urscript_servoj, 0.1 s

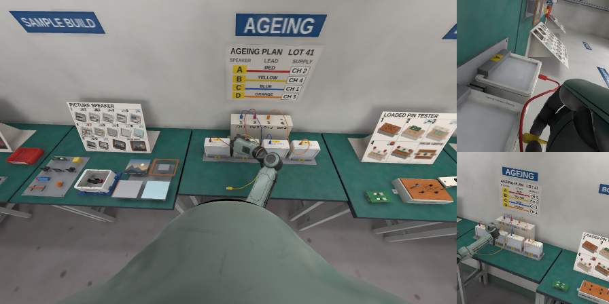R joints 29 7 104 68 -75 -135, 658 -78 915, 93 0 -38, 4 99 9, 0, tips 21 42 128, 25 68 131, 8 54 76, -14 51 67. Torso joints 605. Base. Camera 102 -1 1575, 58 -1 -81, -2 -100 0
servoj([0.5029, 0.1269, 1.8119, 1.1843, -1.3034, -2.3531])
rq_move(255)
set_thumb([0.021, 0.042, 0.128])
set_index([0.025, 0.068, 0.131])
set_middle([0.008, 0.054, 0.076])
set_ring([-0.014, 0.051, 0.067])
set_torso([0.605])
set_base([0.000, 0.000, 0.0000])

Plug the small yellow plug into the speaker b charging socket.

servoj([0.5155, 0.1556, 1.7709, 1.2172, -1.3593, -2.3903])
rq_move(254)
set_thumb([0.023, 0.051, 0.124])
set_index([0.026, 0.058, 0.126])
set_middle([0.008, 0.053, 0.076])
set_ring([-0.014, 0.050, 0.068])
